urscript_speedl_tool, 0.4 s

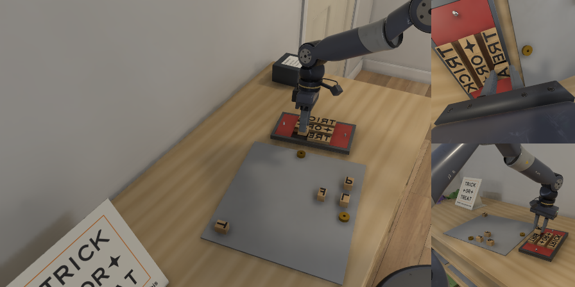R 223 695 915, -8 98 -19, -40 -21 -89, 29. Camera 1553, -5 63 77, 100 7 0

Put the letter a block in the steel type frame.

speedl(in_tool([-0.001, -0.010, 0.029, 0.00, 0.01, 0.00]), a=5)
rq_move(209)
